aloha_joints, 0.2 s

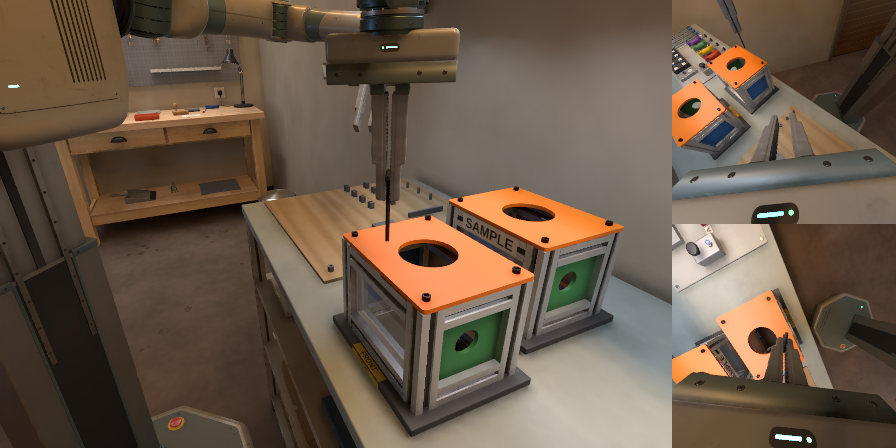R joints 88 15 -86 95 -92 94 -18, 589 13 273, 0 0 -100, -99 -13 0, 4. L joints 73 85 -80 108 -50 69 -78, 463 384 281, 0 -71 -71, -100 0 0, 20. Torso joints 866. Base. Camera 671 -416 422, -30 86 -41, 95 32 -3
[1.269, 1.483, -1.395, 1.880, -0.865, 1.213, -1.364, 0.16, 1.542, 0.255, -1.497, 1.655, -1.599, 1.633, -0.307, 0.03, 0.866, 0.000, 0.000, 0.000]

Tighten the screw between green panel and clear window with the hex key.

[1.269, 1.483, -1.395, 1.879, -0.865, 1.213, -1.364, 0.16, 1.543, 0.280, -1.500, 1.628, -1.596, 1.629, -0.907, 0.00, 0.866, 0.000, 0.000, 0.000]
